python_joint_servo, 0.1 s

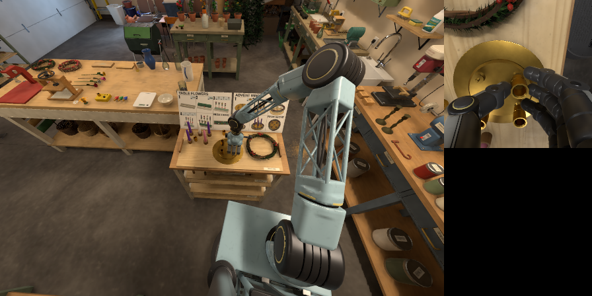R joints 1 53 36 111 -52 36 -116, 594 275 97, -3 0 -100, -99 -10 3, 24, tips 0 -22 176, 30 17 177, 0 25 179, -30 17 177. Torso joints 705. Camera 10 220 965, 55 13 -83, 23 -97 0
arm.servo_j([0.020, 0.928, 0.628, 1.935, -0.908, 0.627, -2.033])
arm.gripper.move(0.024)
arm.move_thumb(0.000, -0.022, 0.176)
arm.move_index(0.030, 0.017, 0.177)
arm.move_middle(0.000, 0.025, 0.179)
arm.move_ring(-0.030, 0.017, 0.177)
torso.move(0.705)

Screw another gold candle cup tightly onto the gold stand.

arm.servo_j([0.045, 0.967, 0.659, 1.892, -0.863, 0.688, -2.094])
arm.gripper.move(0.009)
arm.move_thumb(0.000, -0.019, 0.175)
arm.move_index(0.030, 0.018, 0.178)
arm.move_middle(0.000, 0.018, 0.177)
arm.move_ring(-0.030, 0.018, 0.178)
